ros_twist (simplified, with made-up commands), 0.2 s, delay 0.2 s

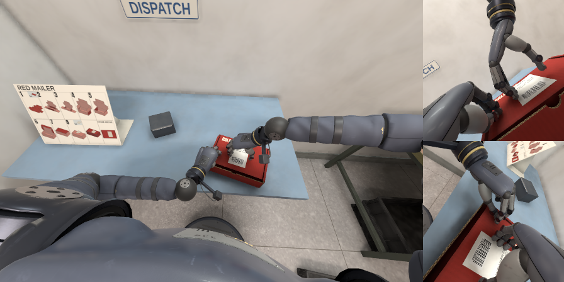R 442 -33 898, 3 -14 -99, 11 98 -14, 69, tips 15 6 124, 22 93 125, 4 88 125, -12 88 122, -28 90 109. L 424 70 886, 61 -15 -78, -76 17 -63, 0, tips 16 -51 122, 25 -55 126, 6 -54 126, -10 -41 59, -22 -41 54. Base. Camera 117 18 1439, 56 14 -82, 24 -97 0

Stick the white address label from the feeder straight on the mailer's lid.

right_twist: {linear: {x: -0.005, y: -0.044, z: -0.004}, angular: {x: 0.00, y: 0.00, z: 0.00}}
right_gripper: {position: 0.066}
right_thumb: {thumb_x: 0.000, thumb_y: 0.000, thumb_z: 0.000}
right_index: {index_x: -0.003, index_y: -0.011, index_z: -0.002}
right_middle: {middle_x: -0.001, middle_y: -0.005, middle_z: 0.002}
right_ring: {ring_x: 0.000, ring_y: 0.000, ring_z: 0.000}
right_little: {little_x: 0.000, little_y: 0.000, little_z: 0.000}
left_twist: {linear: {x: -0.002, y: 0.002, z: -0.002}, angular: {x: 0.00, y: 0.00, z: 0.00}}
left_gripper: {position: 0.000}
left_thumb: {thumb_x: 0.000, thumb_y: 0.000, thumb_z: 0.000}
left_index: {index_x: 0.000, index_y: 0.000, index_z: 0.000}
left_middle: {middle_x: 0.000, middle_y: 0.000, middle_z: 0.000}
left_ring: {ring_x: 0.000, ring_y: 0.000, ring_z: 0.000}
left_little: {little_x: 0.000, little_y: 0.000, little_z: 0.000}
cmd_vel: {linear: {x: 0.000, y: 0.000}, angular: {z: 0.00}}
